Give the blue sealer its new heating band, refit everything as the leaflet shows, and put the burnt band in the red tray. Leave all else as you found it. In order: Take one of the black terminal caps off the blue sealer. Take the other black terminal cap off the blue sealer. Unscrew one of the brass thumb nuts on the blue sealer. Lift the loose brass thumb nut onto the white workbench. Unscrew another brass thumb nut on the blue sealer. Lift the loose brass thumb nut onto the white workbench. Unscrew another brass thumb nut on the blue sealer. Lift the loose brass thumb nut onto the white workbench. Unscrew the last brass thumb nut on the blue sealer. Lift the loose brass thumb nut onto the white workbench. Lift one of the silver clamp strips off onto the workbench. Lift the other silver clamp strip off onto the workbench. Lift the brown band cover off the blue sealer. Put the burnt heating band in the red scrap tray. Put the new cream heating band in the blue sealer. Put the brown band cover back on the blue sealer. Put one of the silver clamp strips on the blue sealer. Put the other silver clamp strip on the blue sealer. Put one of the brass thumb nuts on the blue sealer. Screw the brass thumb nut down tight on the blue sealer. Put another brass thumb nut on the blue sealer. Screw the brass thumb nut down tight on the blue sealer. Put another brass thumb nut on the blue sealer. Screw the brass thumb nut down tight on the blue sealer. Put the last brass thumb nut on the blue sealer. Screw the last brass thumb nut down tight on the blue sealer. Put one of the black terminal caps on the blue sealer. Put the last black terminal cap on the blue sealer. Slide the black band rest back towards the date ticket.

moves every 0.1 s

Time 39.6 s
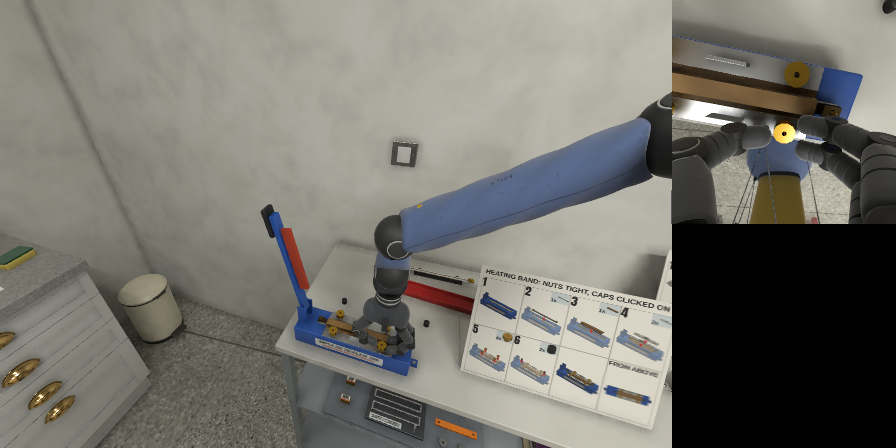C533 R531671368500600500595500469025t500475658i515523660m485523660e618525346

R499499499500546500500
R499499499500546500500
R499499499500547500500e508513499
R499499499500547499500
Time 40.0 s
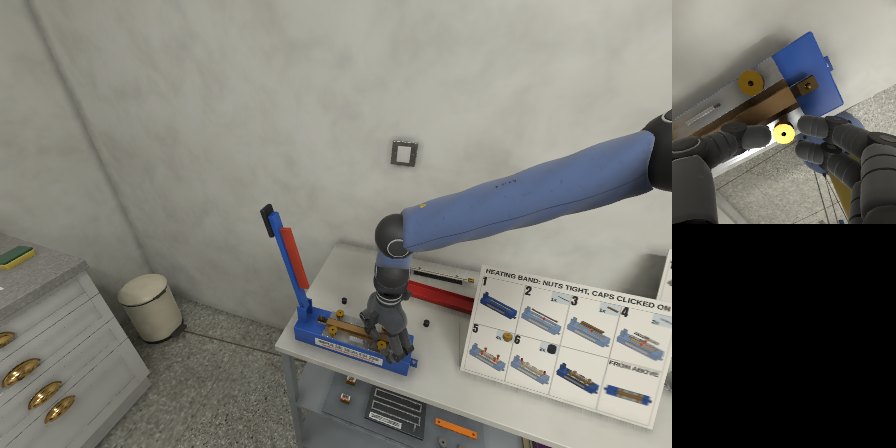C533 R531671368500600500551500414025t500475658i515523660m485523660e621530346

R498499499500547499500
R499499499501547500500e506513499
R499500499501547500500
R499499499500546500500
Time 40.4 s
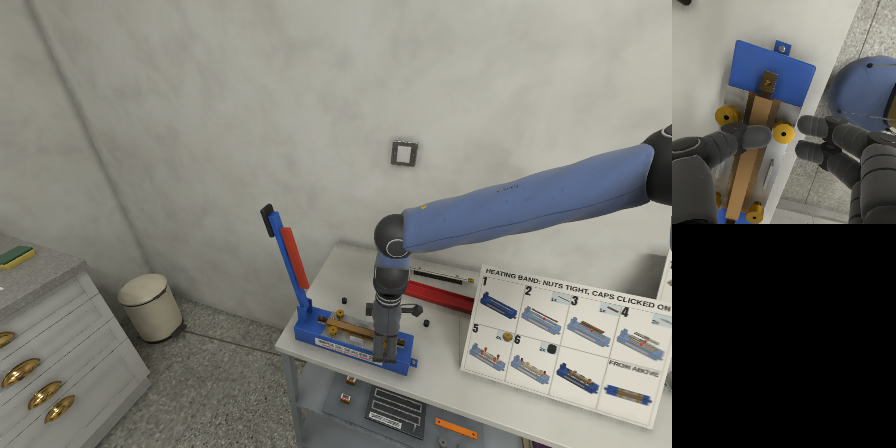C533 R531671368500600500481500402025t500475658i515523660m485523660e624535346

R499499500500546500500e506511499
R499499499500547500500
R498499499500546500500e501503500
R499499499500544500500
